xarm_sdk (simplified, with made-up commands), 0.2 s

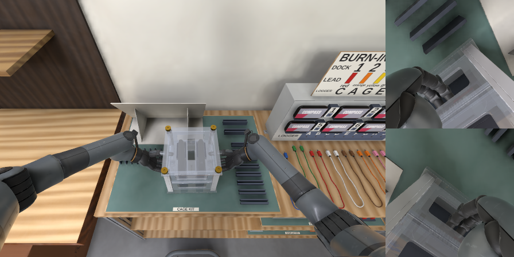R 512 -88 111, 1 100 0, -2 0 -100, 62, tips 17 7 123, 27 86 124, 6 86 124, -16 86 121. L 512 91 111, 0 -100 0, 2 0 100, 62, tips 17 -7 123, 27 -86 124, 6 -86 124, -16 -86 121. Base. Head -1 52. Camera 126 -1 815, 62 -1 -78, -1 -100 0
right.set_servo_cartesian([511.7, -87.6, 111.5, -90.2, 1.0, -0.7])
right.set_gripper_position(552)
right.move_thumb(17.1, 7.3, 123.2)
right.move_index(27.1, 86.1, 124.3)
right.move_middle(5.6, 86.3, 124.0)
right.move_ring(-16.1, 86.4, 121.0)
left.set_servo_cartesian([512.1, 91.5, 111.3, 89.9, 1.1, 0.0])
left.set_gripper_position(552)
left.move_thumb(16.9, -7.2, 123.2)
left.move_index(27.1, -86.0, 124.4)
left.move_middle(5.6, -86.1, 124.1)
left.move_ring(-16.1, -86.3, 121.2)
base.move(0.0, 0.0, 0.0)
head.move(-0.6, 51.6)

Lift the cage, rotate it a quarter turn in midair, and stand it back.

right.set_servo_cartesian([511.9, -89.6, 111.3, -90.2, 1.0, -0.7])
right.set_gripper_position(551)
right.move_thumb(16.9, 7.2, 123.1)
right.move_index(27.2, 86.2, 124.4)
right.move_middle(5.6, 87.1, 123.9)
right.move_ring(-16.2, 86.7, 120.9)
left.set_servo_cartesian([512.2, 93.5, 111.2, 89.9, 1.2, 0.0])
left.set_gripper_position(555)
left.move_thumb(16.8, -7.1, 123.3)
left.move_index(27.3, -86.4, 124.9)
left.move_middle(5.6, -85.9, 124.1)
left.move_ring(-16.2, -86.4, 120.8)
